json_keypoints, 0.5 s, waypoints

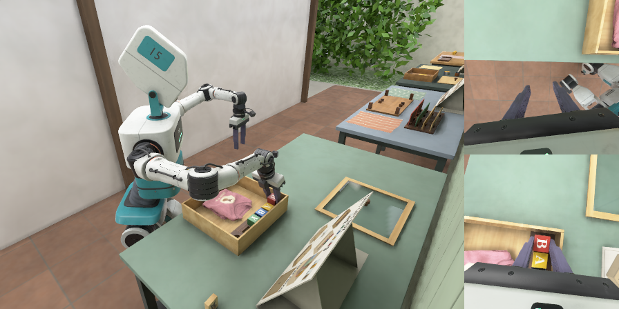R 548 -161 65, 25 25 -94, 72 -70 0, 39. L 425 231 136, 0 0 -100, -56 -83 1, 60. Base. Camera 352 -1090 801, 2 88 -48, 100 -4 -3
{"right": {"points": [518.3, -191.6, 177.2, 526.6, -140.6, 64.9, 568.9, -181.7, 64.9]}, "left": {"points": [425.3, 231.3, 256.1, 402.5, 197.8, 136.3, 447.1, 263.9, 135.9]}, "base": [0.0, 0.0, 0.000]}

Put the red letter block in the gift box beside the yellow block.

{"right": {"points": [519.8, -192.9, 171.3, 532.2, -146.1, 58.7, 567.2, -180.4, 59.1]}, "left": {"points": [424.6, 231.5, 256.5, 401.7, 197.7, 136.8, 446.8, 263.6, 136.2]}}
